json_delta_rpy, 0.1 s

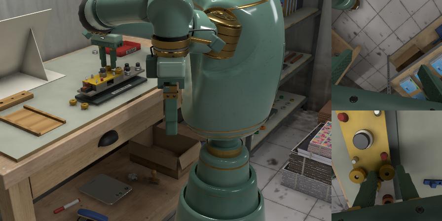R 418 -181 104, 0 0 -100, 87 -49 0, 33. L 184 577 276, 0 0 -100, 0 100 0, 110. Base. Camera 181 1317 638, 2 -90 -43, -100 -1 -1

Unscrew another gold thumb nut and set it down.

{"right": {"position": {"x": 0.1, "y": -0.8, "z": 0.7}, "rotation": {"roll": 0.0, "pitch": 0.1, "yaw": -12.0}}}
